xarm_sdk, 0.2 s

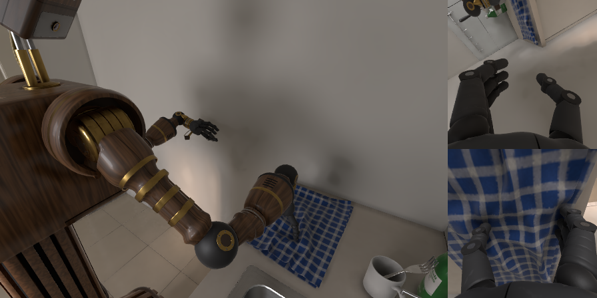R 461 -541 929, 0 0 -100, 4 100 0, 119, tips 0 -67 147, 23 70 147, 0 69 147, -23 69 147. L 664 -76 1122, 13 -95 -27, 48 30 -82, 49, tips 0 34 145, 23 -33 147, 0 -32 147, -23 -33 147. Camera -137 -731 1569, 72 53 -45, 59 -81 -2
right.set_servo_cartesian([461.0, -540.6, 929.3, 179.9, -0.1, 177.5])
right.set_gripper_position(801)
right.move_thumb(0.0, -67.2, 146.9)
right.move_index(23.0, 69.8, 147.0)
right.move_middle(0.0, 69.3, 147.3)
right.move_ring(-23.0, 68.6, 146.9)
left.set_servo_cartesian([664.4, -75.8, 1122.2, -108.4, 29.7, 178.1])
left.set_gripper_position(330)
left.move_thumb(0.0, 34.2, 144.9)
left.move_index(23.0, -32.5, 146.7)
left.move_middle(0.0, -32.5, 146.7)
left.move_ring(-23.0, -32.5, 146.7)

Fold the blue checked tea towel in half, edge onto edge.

right.set_servo_cartesian([455.4, -552.4, 926.9, 179.9, -0.1, 179.5])
right.set_gripper_position(818)
right.move_thumb(0.0, -68.4, 145.9)
right.move_index(23.0, 68.3, 147.6)
right.move_middle(0.0, 70.2, 147.2)
right.move_ring(-23.0, 67.9, 147.1)
left.set_servo_cartesian([664.9, -76.6, 1121.9, -108.5, 29.7, 178.1])
left.set_gripper_position(332)
left.move_index(23.0, -32.6, 146.7)
left.move_middle(0.0, -32.7, 146.7)
left.move_ring(-23.0, -32.7, 146.7)
